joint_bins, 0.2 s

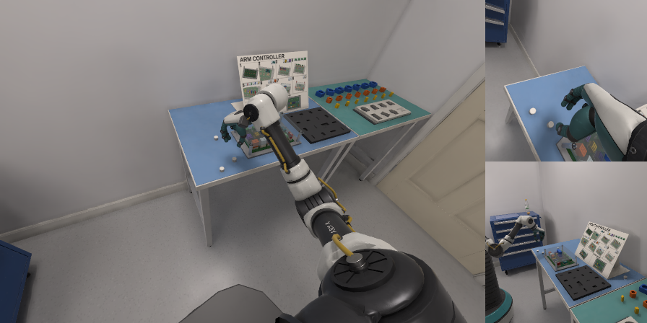R joints 36 38 108 49 -93 -4, 549 -358 126, 0 0 -100, 94 34 0, 34, tips 15 22 124, 24 71 125, 7 72 125, -10 41 66, -21 39 60. Torso joints 221. Base. Head -36 40. Camera 135 -54 574, 51 -45 -73, -58 -81 9

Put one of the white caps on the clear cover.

127 127 124 128 131 124 74 128 133 127 128 125 127 127 126 127 128 128 128 128 128 128 128 128 128 128 128 128
